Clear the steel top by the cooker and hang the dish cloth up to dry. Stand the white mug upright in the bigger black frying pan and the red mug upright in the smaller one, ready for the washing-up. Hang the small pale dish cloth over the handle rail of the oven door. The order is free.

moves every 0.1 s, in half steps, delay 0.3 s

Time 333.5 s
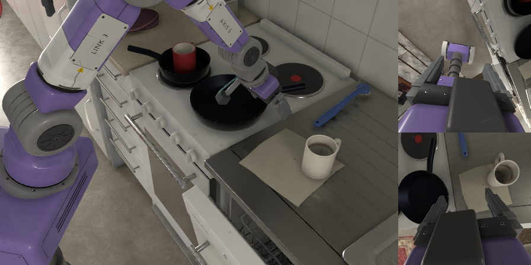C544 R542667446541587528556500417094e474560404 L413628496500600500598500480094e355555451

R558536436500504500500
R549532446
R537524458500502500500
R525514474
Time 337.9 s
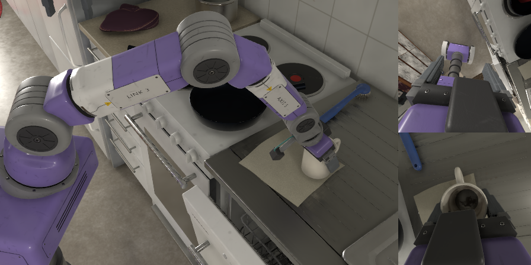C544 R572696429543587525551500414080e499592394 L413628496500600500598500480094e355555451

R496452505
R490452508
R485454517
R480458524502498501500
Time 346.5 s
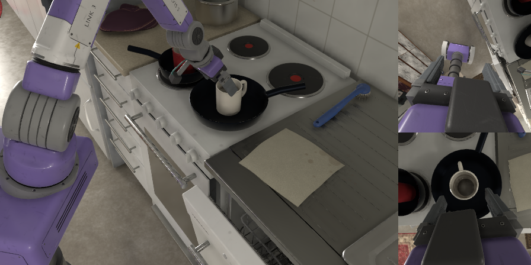C544 R510678485539587531561500421094e455566440 L413628496500600500598500480094e355555451

R504500495500500500460
R508498488498500504500
R515496478495498506500
R523496469494498508500
R532498455491498511500
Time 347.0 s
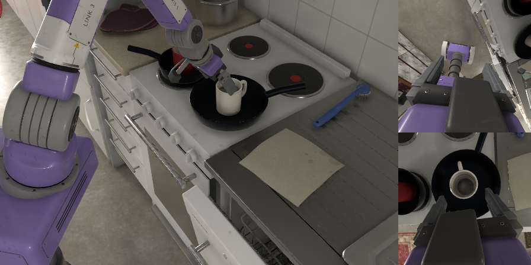C544 R510677485539587530561500421094e454565439 L413628496500600500598500480094e355555451

R536500446489498515500
R542500442488498516500
R546502442488500516500
R549506446485498517500
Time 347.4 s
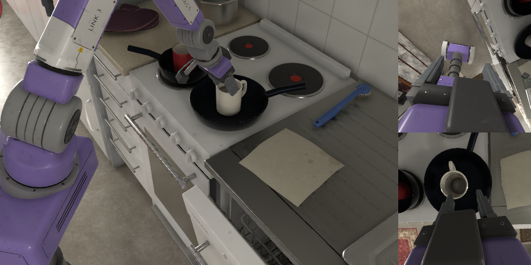C544 R515676478533590526562500422054e462564432 L413628496500600500598500480094e355555451

R550512448485498517500
R552518449486500516500
R551524451486500516500
R549528452488498516500
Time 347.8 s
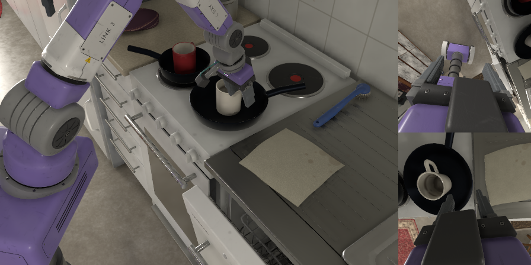C544 R525677466522596518563500423054e473566422 L413628496500600500598500480094e355555451

R546532453489498515500
R544538457490498513500
R539546463491498511500
R528556473492500507500
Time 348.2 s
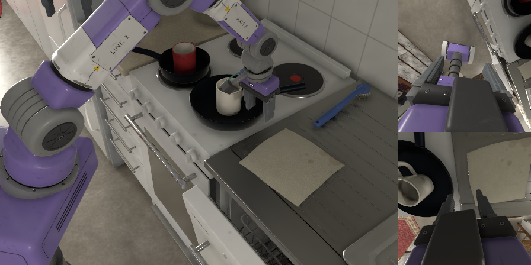C544 R536681455509599508564500423054e482574420 L413628496500600500598500480094e355555451

R516562483496500505500
R508556493
R503546497
R500532500
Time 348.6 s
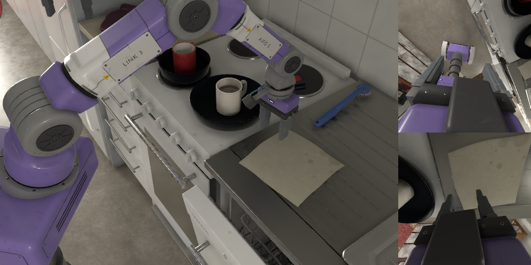C544 R544691447501600501565500424054e490586421 L413628496500600500598500480094e355555451

R499520502
hold
R500502500
hold
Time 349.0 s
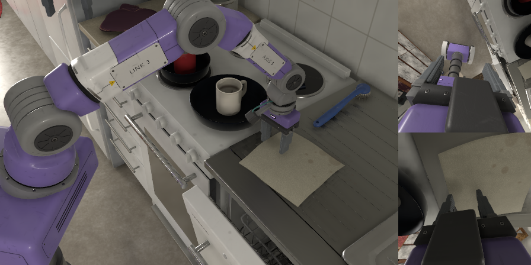C544 R545702446500600500565500424054e493594422 L413628496500600500598500480094e355555451

hold
R500502500
R501504498
R501506498
R501506498
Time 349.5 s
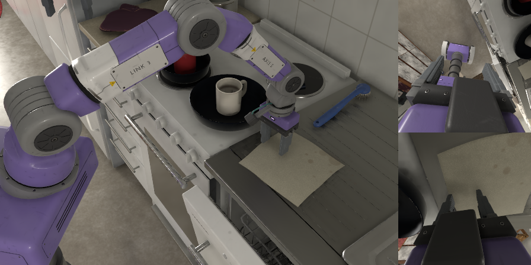C544 R545703446500600500565500424054e494595422 L413628496500600500598500480094e355555451

R501506498
R501504498
R500506500
R500506500
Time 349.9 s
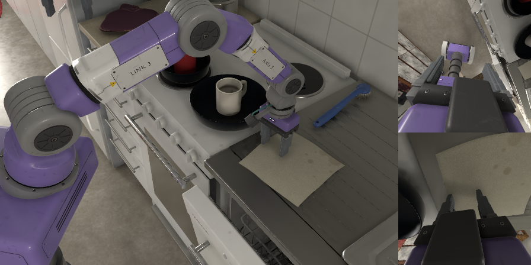C544 R545704446500600500565500424054e494595422 L413628496500600500598500480094e355555451

R500506500
R500508500
R500508500
R500508500
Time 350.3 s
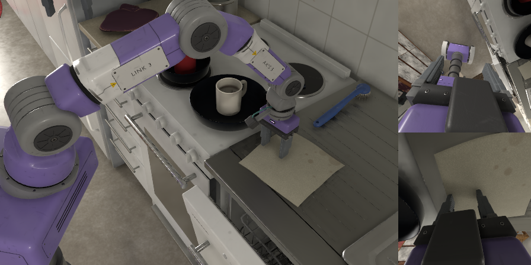C544 R545705446500600500565500424054e494596422 L413628496500600500598500480094e355555451

R500500500
hold
hold
hold
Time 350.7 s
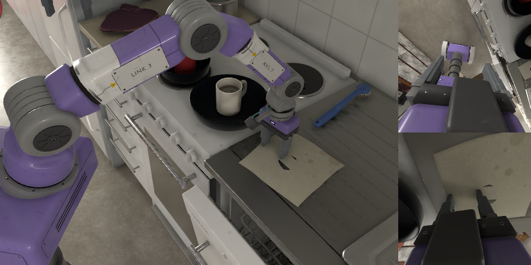C544 R545706446500600500565500424054e495597422 L413628496500600500598500480094e355555451

hold
hold
R500502500
R498504499
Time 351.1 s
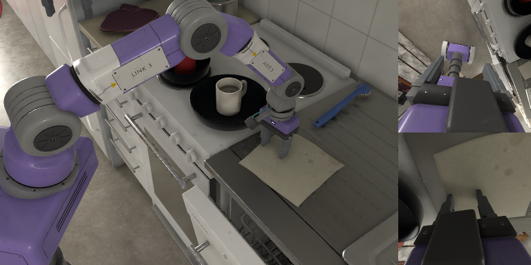C544 R545706446500600500565500424054e494597422 L413628496500600500598500480094e355555451

R498506499
hold
hold
hold
R500508500
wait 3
R498508499499500502497
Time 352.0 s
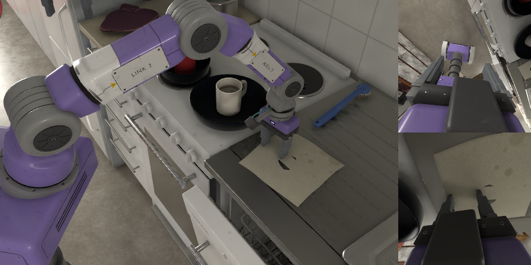C544 R545706446500600500565500424054e494597422 L413628496500600500598500480094e355555451

R498506499
R500506500500500500500
hold
R498508499
R498508499500500500497
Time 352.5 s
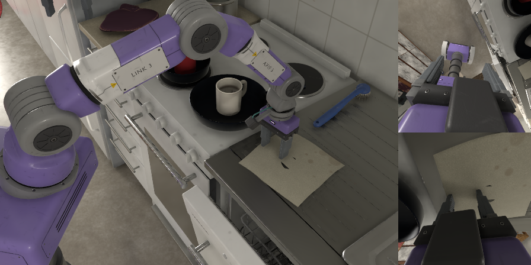C544 R545706446500600500565500424054e495597423 L413628496500600500598500480094e355555451

hold
R500506500500500500497
hold
R500508500500500500497
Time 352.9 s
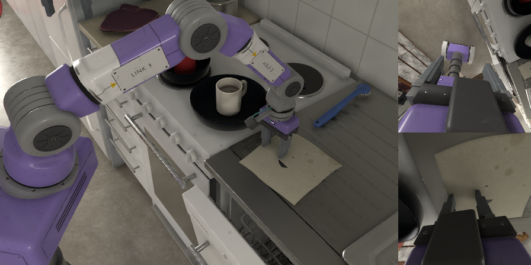C544 R545706446500600500565500424049e494597423 L413628496500600500598500480094e355555451

hold
R498506499499500502497
hold
R500508500500500500497
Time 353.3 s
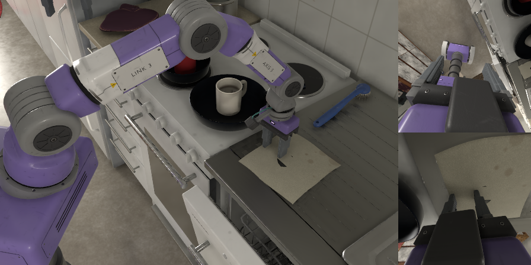C544 R545706446500600500565500424044e494597423 L413628496500600500598500480094e355555451

hold
R500506500500500500497
hold
R501508498500500500497
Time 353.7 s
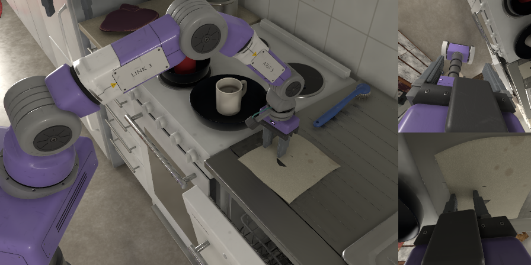C544 R545706446500600500565500424039e495597423 L413628496500600500598500480094e355555451

hold
R501506498500500500497
hold
R500508500500500500497
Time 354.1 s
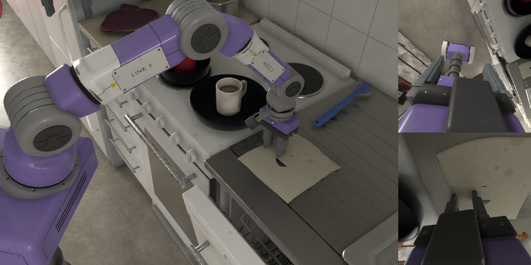C544 R545706446500600500565500424035e495597423 L413628496500600500598500480094e355555451

hold
R498506499500500500497
hold
R500508500500500500497
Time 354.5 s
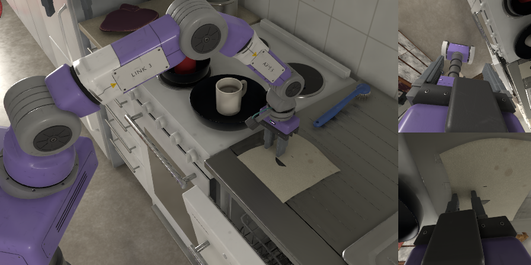C544 R545706446500600500565500424031e495597422 L413628496500600500598500480094e355555451

hold
R498506499499500502497
hold
R500508500500500500497
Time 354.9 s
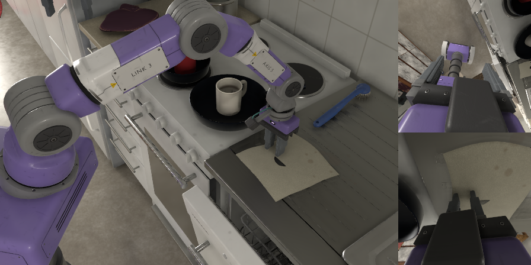C544 R545706446500600500565500424027e494597422 L413628496500600500598500480094e355555451

hold
R500506500500500500497
hold
R497508501500502500497
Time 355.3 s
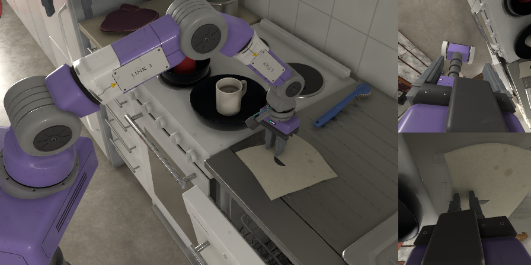C544 R545706446500600500565500424023e495597422 L413628496500600500598500480094e355555451

hold
R497506501500500500497
hold
R500508500499500502497
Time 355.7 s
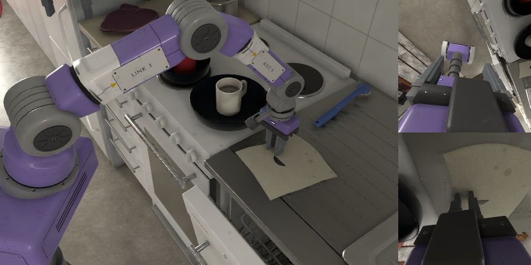C544 R545706446500600500565500424020e494597422 L413628496500600500598500480094e355555451

hold
R500508500500500500497
R500506500
R500506500500500500497
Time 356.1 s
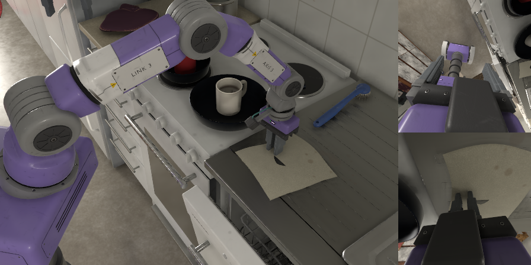C544 R545706446500600500565500424016e494597423 L413628496500600500598500480094e355555451

hold
R498508499500500500497
hold
R500506500499500502497
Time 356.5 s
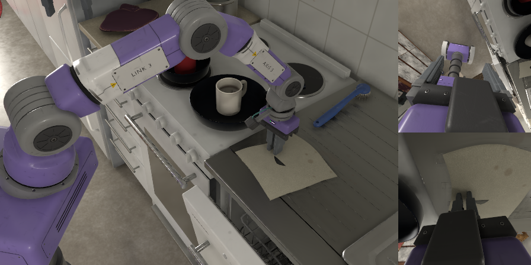C544 R545706446500600500565500424012e494597423 L413628496500600500598500480094e355555451

hold
R500508500500500500497
hold
hold
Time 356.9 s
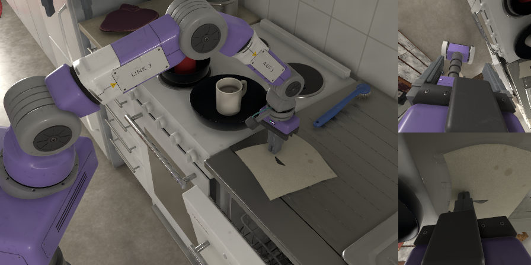C544 R545706446500600500565500424004e494597423 L413628496500600500598500480094e355555451

R498506499
hold
hold
R498508499
hold
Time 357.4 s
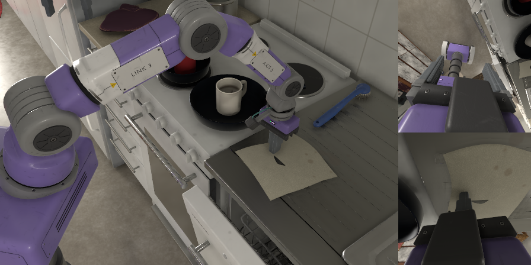C544 R545706446500600500565500424000e494597423 L413628496500600500598500480094e355555451

hold
R500504500
R500500500
R500494500
R500486500
R500482500
R500500500
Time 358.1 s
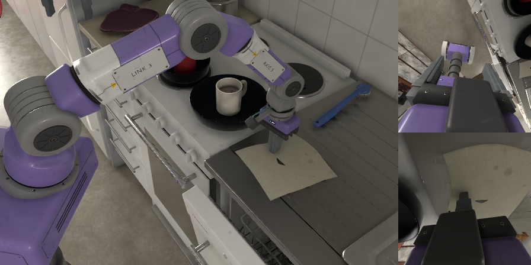C544 R545706446500600500565500424000e494597423 L413628496500600500598500480094e355555451

hold
hold
hold
hold
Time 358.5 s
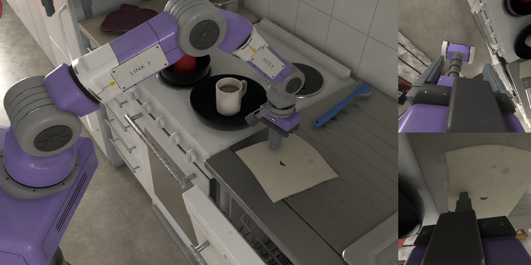C544 R545704446500600500565500424000e494596422 L413628496500600500598500480094e355555451

R501498498500502500540
R502498496500502500540
R503496493500506500540
R503494488500510500540
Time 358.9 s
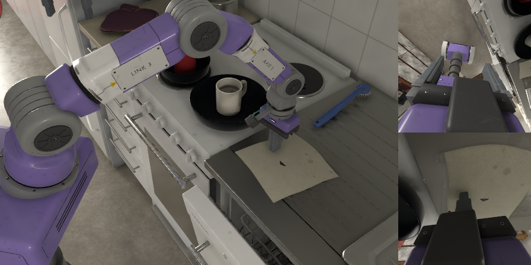C544 R545704446500600500565500424000e494596422 L413628496500600500598500480094e355555451

R504492482500512500540
R507494481500514500540
R507498481500516500540
R507500481500518500540
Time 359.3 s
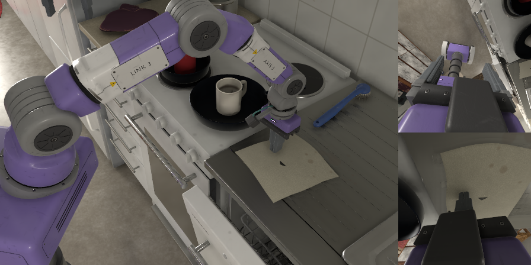C544 R546703444500600500561500421008e494595422 L413628496500600500598500480094e355555451

R505502485500516500540
R504504486500514500529
R502506490500510500500
R501504494
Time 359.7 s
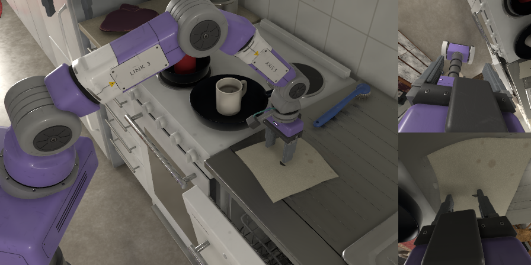C544 R547703440500600500552500414065e494594420 L413628496500600500598500480094e355555451

R499502497500502500500
hold
hold
hold
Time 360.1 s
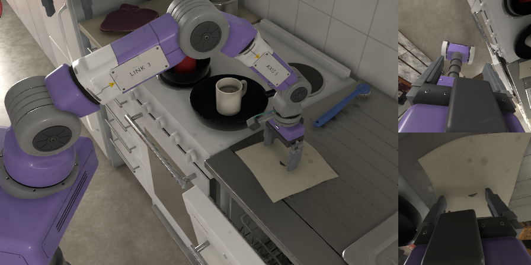C544 R548703438500600500545500411094e495595420 L413628496500600500598500480094e355555451

R500502500
hold
R500504500
R500506500
R500508500
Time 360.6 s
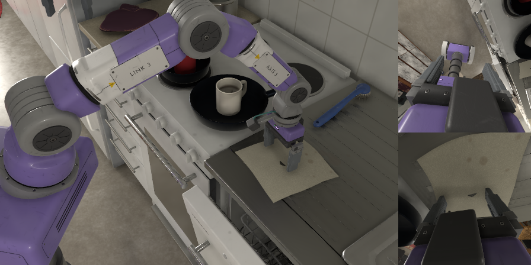C544 R547704438500600500545500411094e495595420 L413628496500600500598500480094e355555451

R500506500
R500506500
R500506500
R500506500
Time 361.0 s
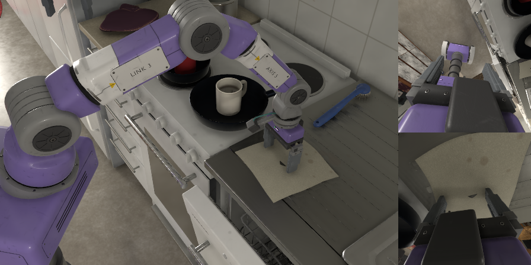C544 R547705438500600500545500411094e495596420 L413628496500600500598500480094e355555451

R500500500
hold
hold
hold
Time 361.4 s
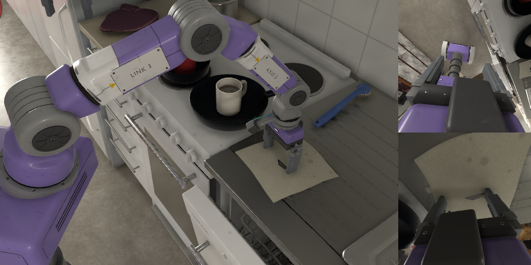C544 R547706438500600500545500411094e495596420 L413628496500600500598500480094e355555451

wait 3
R500504500
R500506500
R500508500
hold
hold
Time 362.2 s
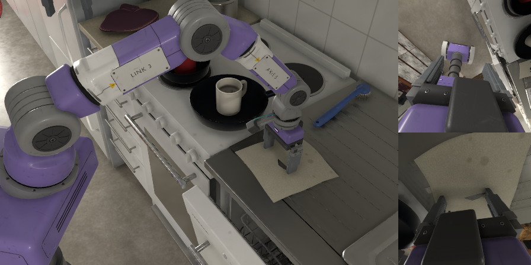C544 R547706438500600500545500411094e495596420 L413628496500600500598500480094e355555451

hold
hold
R500508500500500500497
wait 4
R500508500500500500497
hold
R500508500499500502497
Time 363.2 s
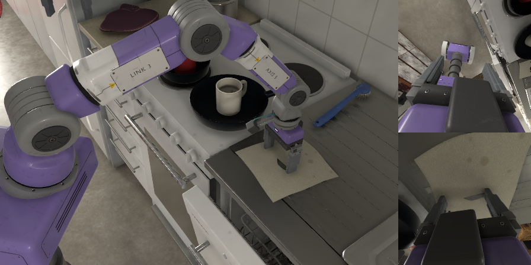C544 R547706438501600500545500411091e495596420 L413628496500600500598500480094e355555451

hold
R498508499500500500497
hold
R498508499500500500497
